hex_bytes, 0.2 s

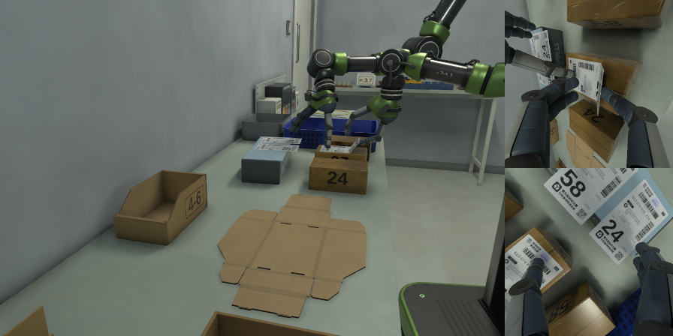R 186 281 1221, -35 94 -8, -62 -17 76, 126, tips 0 -77 145, 12 74 146, -12 74 146. L 309 264 1137, -61 76 20, 72 65 -24, 31, tips 0 25 145, 12 -23 147, -12 -23 147. Base. Camera 374, 0 30 95, 100 1 0

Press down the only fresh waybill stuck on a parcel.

8008008008008008000EE80080F80280080080080080080080980F7FE800800800C61800800800800800800800800800800800800
